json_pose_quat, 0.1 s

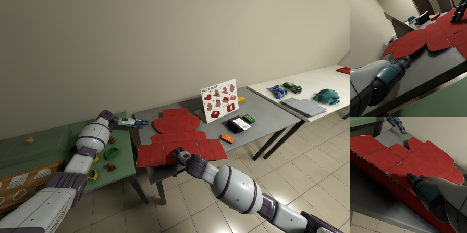R 492 -53 777, -5 -1 -100, 98 20 -5, 36, tips 72 128 92, 38 177 120, 6 190 125. L 794 334 776, 8 -15 -99, -46 87 -17, 36, tips 72 -128 92, 38 -178 119, 6 -190 126. Base. Head 0 42. Camera 157 0 1515, 74 0 -67, 0 -100 0
{"right": {"position": [0.492, -0.053, 0.777], "rotation": [0.015, -0.631, -0.775, 0.021], "gripper": 0.036, "thumb": [0.072, 0.128, 0.092], "index": [0.038, 0.177, 0.120], "middle": [0.006, 0.190, 0.125]}, "left": {"position": [0.794, 0.334, 0.776], "rotation": [0.021, -0.240, 0.967, -0.084], "gripper": 0.036, "thumb": [0.072, -0.128, 0.092], "index": [0.038, -0.178, 0.119], "middle": [0.006, -0.190, 0.126]}, "base": [0.000, 0.000, 0.000], "head": [-0.002, 0.735]}

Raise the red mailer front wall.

{"right": {"position": [0.492, -0.053, 0.770], "rotation": [0.016, -0.632, -0.775, 0.022], "gripper": 0.035, "index": [0.038, 0.178, 0.119], "middle": [0.006, 0.189, 0.126]}, "left": {"gripper": 0.035, "index": [0.038, -0.177, 0.120], "middle": [0.006, -0.189, 0.126]}}
